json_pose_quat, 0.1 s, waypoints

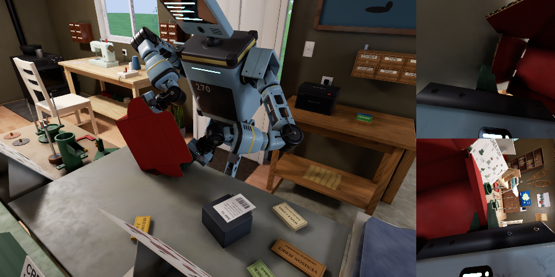R 545 -103 1028, 55 -74 -39, 11 -40 91, 9. L 480 132 825, 24 -55 -80, 20 -77 60, 0. Base. Camera 1112 695 1424, -72 -50 -48, -58 81 2
{"right": {"position": [0.545, -0.103, 1.028], "rotation": [0.509, 0.809, 0.200, 0.214], "gripper": 0.009}, "left": {"position": [0.480, 0.132, 0.825], "rotation": [0.306, 0.938, 0.137, 0.085], "gripper": 0.000}, "base": [0.000, 0.000, 0.000]}

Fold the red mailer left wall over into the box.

{"right": {"position": [0.545, -0.102, 1.026], "rotation": [0.507, 0.810, 0.200, 0.215], "gripper": 0.000}, "left": {"position": [0.482, 0.125, 0.829], "rotation": [0.346, 0.923, 0.139, 0.092], "gripper": 0.001}}
